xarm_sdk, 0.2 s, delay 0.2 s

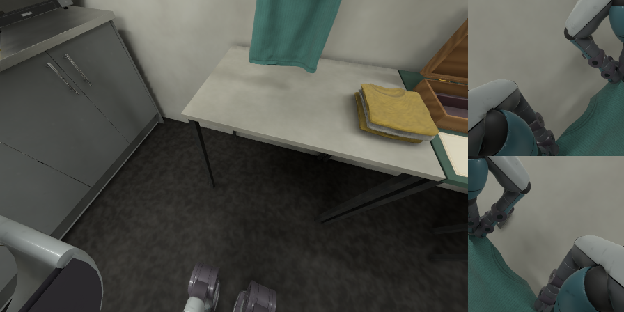R 948 -69 493, 32 0 -95, 89 35 30, 0, tips 21 48 153, 30 61 154, 6 60 153. L 948 99 495, 32 0 -95, -89 33 -31, 0, tips 21 -51 154, 32 -60 154, 6 -65 155. Base. Head 17 57. Camera 246 21 411, 52 16 -84, 29 -96 0
right.set_servo_cartesian([948.0, -69.2, 493.0, 162.4, 6.4, 109.8])
right.set_gripper_position(0)
right.move_thumb(21.0, 48.3, 153.3)
right.move_index(29.7, 61.4, 154.5)
right.move_middle(5.9, 60.0, 153.3)
left.set_servo_cartesian([947.9, 98.7, 494.6, -162.1, 6.1, -108.5])
left.set_gripper_position(0)
left.move_thumb(21.0, -50.8, 154.0)
left.move_index(31.5, -60.3, 154.3)
left.move_middle(6.4, -65.2, 155.3)
base.move(0.0, 0.0, 0.0)
head.move(17.0, 56.8)

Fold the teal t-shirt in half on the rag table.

right.set_servo_cartesian([968.2, -69.3, 490.6, 160.6, 7.1, 110.0])
right.move_thumb(25.8, 80.7, 139.2)
right.move_index(28.4, 39.8, 144.7)
right.move_middle(6.8, 52.2, 148.9)
left.set_servo_cartesian([967.5, 99.1, 491.7, -161.4, 6.6, -108.5])
left.move_thumb(25.5, -85.2, 138.4)
left.move_index(27.9, -40.7, 144.9)
left.move_middle(7.0, -52.7, 148.4)
base.move(0.0, -0.1, 0.0)
